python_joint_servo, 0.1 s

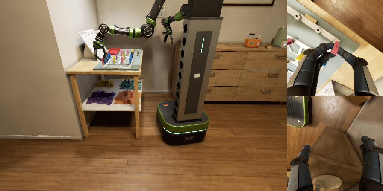R joints -23 55 21 -1 -116 4, 617 0 868, 2 -6 -100, 94 35 0, 126, tips 0 -75 146, 12 74 147, -12 74 147. L joints 93 19 81 -10 -68 -166, 35 762 845, -1 -12 -99, -28 95 -12, 1, tips 0 12 145, 12 -11 147, -12 -3 145. Torso joints 657. Base. Camera -1268 636 1188, 87 -15 -48, -17 -99 0
right.servo_j([-0.407, 0.957, 0.360, -0.018, -2.017, 0.073])
right.gripper.move(0.126)
right.move_thumb(0.000, -0.075, 0.146)
right.move_index(0.012, 0.074, 0.147)
right.move_middle(-0.012, 0.074, 0.147)
left.servo_j([1.620, 0.327, 1.414, -0.176, -1.182, -2.901])
left.gripper.move(0.001)
left.move_thumb(0.000, 0.012, 0.145)
left.move_index(0.012, -0.011, 0.147)
left.move_middle(-0.012, -0.003, 0.145)
torso.move(0.657)
base.move(0.000, 0.000, 0.000)

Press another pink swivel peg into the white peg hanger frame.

left.servo_j([1.617, 0.320, 1.384, -0.184, -1.143, -2.890])
left.gripper.move(0.000)
left.move_thumb(0.000, 0.004, 0.142)
left.move_index(0.012, 0.002, 0.142)
left.move_middle(-0.012, -0.002, 0.145)
